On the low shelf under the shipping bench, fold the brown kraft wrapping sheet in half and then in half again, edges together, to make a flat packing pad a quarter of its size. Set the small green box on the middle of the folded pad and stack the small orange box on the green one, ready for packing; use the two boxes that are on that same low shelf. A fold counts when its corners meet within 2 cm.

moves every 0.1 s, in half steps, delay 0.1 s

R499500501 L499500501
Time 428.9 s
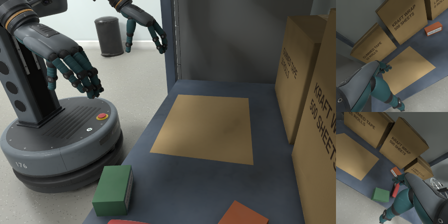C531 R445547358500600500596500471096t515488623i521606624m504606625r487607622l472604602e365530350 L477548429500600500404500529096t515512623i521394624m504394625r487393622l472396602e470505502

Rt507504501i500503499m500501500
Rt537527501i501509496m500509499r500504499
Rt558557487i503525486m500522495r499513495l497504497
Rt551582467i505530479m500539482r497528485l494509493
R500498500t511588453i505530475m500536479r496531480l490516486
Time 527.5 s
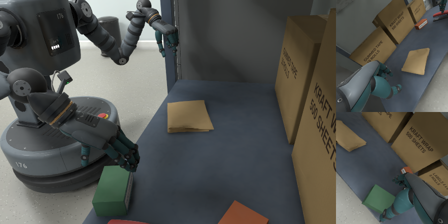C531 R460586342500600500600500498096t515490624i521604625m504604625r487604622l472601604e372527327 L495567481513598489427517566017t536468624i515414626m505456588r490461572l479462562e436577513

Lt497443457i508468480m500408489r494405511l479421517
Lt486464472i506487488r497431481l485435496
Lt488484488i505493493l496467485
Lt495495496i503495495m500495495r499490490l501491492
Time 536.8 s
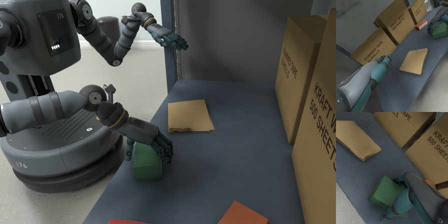C531 R477607368500600500600500505096t515491624i521602625m504602626r487603622l473599605e395551333 L491570481516598486426521564030t555396574i527356597m504346602r482355597l460378585e428578516

hold
hold
Rt500506500i500496500m500495500r500496500l499494503
Rt500512500i500491500m500490500r500490500l499489504
Rt500512500i500489500m500489500r500489500l500488503
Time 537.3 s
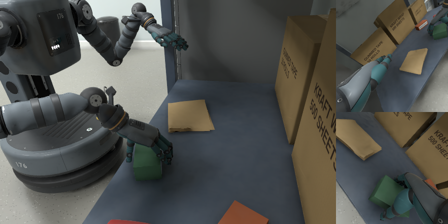C531 R477607368500600500600500505090t515495624i521599626m504600626r487600622l473595607e395551333 L491570481516598486426521564030t555396574i527356597m504346602r482355597l460378585e428578516

Rt500511500i500490500m500489500r500489499l500490501
Rt500512500i500489500m500488500r500489500l500501500
Rt500501500i500490500m500490500r500490500l500503500
Rt500511500i500498500m500501499r500498500l500502500
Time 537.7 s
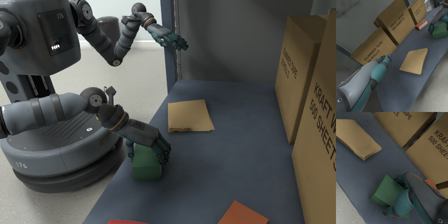C531 R477607368500600500600500505066t515505624i521587626m504586626r487586622l472587609e395551333 L491570481516598486426521564030t555396574i527356597m504346602r482355597l460378585e428578516

Rt501524498i500495500m500500499l500498500
Rt502535496i500492500m500499499r500503500
Rt501529496i500487500m500494499r501496500
Rt500529495i500482499m500489499l500497501
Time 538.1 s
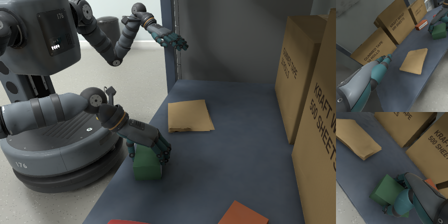C531 R477607368500600500600500505064t516510625i521589626m504588625r487587622l472587609e395551333 L491570481516598486426521564030t555396574i527356597m504346602r482355597l460378585e428578516

Ri500481499m500488499
hold
Rm501490499l501499500
hold
R500488500
R500470500
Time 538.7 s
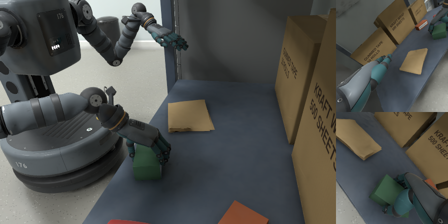C531 R477606368500600500600500505063t516509625i521587626m504587625r488586622l473586609e395550333 L491570481516598486426521564030t555396574i527356597m504346602r482355597l460378585e428578516

R501452501
R503438506
R511440520
R526452547
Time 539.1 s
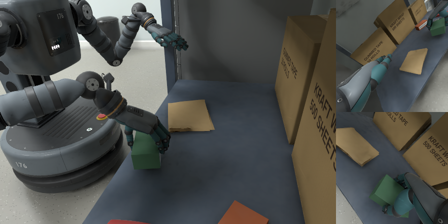C531 R478596369500600500600500505063t516509625i521587626m504587625r488586622l473586609e396548332 L491570481516598486426521564030t555396574i527356597m504346602r482355597l460378585e428578516

R538468571e570514527
R544486583e580518540
R545496587500502500500e581522550
R546498589t499530495m500491499l500499500e579520557
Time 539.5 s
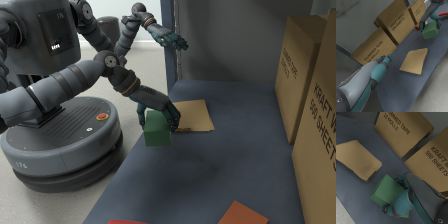C531 R488591387500600500600500505063t516509625i521587626m504587625r488586622l473586609e414551340 L491570481516598486426521564030t555396574i527356597m504346602r482355597l460378585e428578516

R546498589
R546498589
R545498587
R545498587501502499500
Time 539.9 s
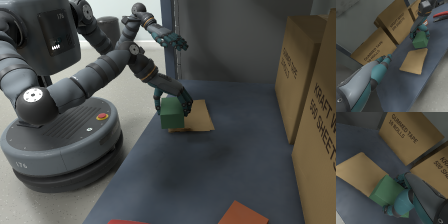C531 R498591407499600500600501504063t516509625i521587626m504587625r488586622l473586609e430554356 L491570481516598486426521564030t555396574i527356597m504346602r482355597l460378585e428578516

R546500586
R545504584
R537516573
R527536554e519502554
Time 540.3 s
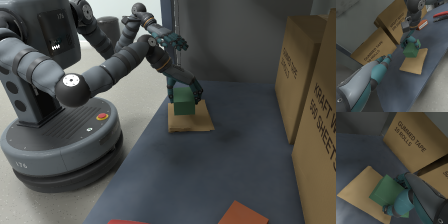C531 R508592425499600500600501503063t516509625i521587626m504587625r488586622l473586609e440554373 L491570481516598486426521564030t555396574i527356597m504346602r482355597l460378585e428578516

R516548531
R507550510
R500544500
R499532499
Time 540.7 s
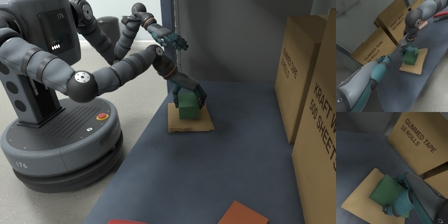C531 R510602429499600500600501503063t516509625i521587626m504587625r488586622l473586609e440555378 L491570481516598486426521564030t555396574i527356597m504346602r482355597l460378585e428578516

R499518499
R499508499
hold
hold
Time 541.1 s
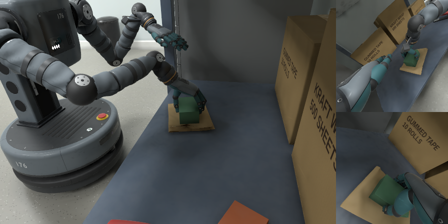C531 R510606429500600500600500503063t516509625i521587626m504587625r488586622l473586609e439558379 L491570481516598486426521564030t555396574i527356597m504346602r482355597l460378585e428578516

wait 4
R499500499
hold
Rt498530495i500484499l500498500
hold
Rt498523497i500488499m500493499r500497500
Rt500508500i500496500m500498500r500499500l500500501
Rt501500500i500501500m500501500r500501500l500500501
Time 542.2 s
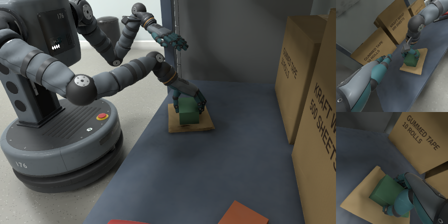C531 R510606429500600500600500503064t515508625i521588625m504587625r487587622l473586609e439558378 L491570481516598486426521564030t555396574i527356597m504346602r482355597l460378585e428578516

Rt501499500i500501500m500501500r500501500l501500500
Rt500499500i500502500m500502500r500502500l500502500
Rt500499500i500502500m500503500r500503500l501501500
Rt499494500i500506500m500506500r500506500l500505499
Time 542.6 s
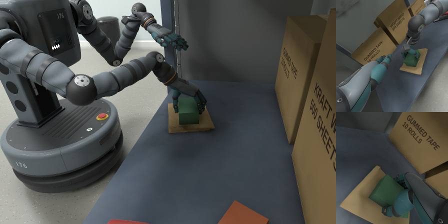C531 R510606429500600500600500503070t516505625i521590625m504590625r487589622l473589609e439558378 L491570481516598486426521564030t555396574i527356597m504346602r482355597l460378585e428578516

Rt499487499i500511500m500510500r500511500l501507498
Ri500511500m500510500r500510500l499512495
Rt500493500i500505500m500506500
Ri500499500m500502500l499506497
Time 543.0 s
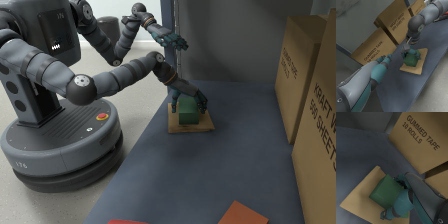C531 R510606429500600500600500503094t515493624i521602625m504600625r487600622l473598606e439558378 L491570481516598486426521564030t555396574i527356597m504346602r482355597l460378585e428578516

hold
Rt500501500
R499500499500502500500
hold
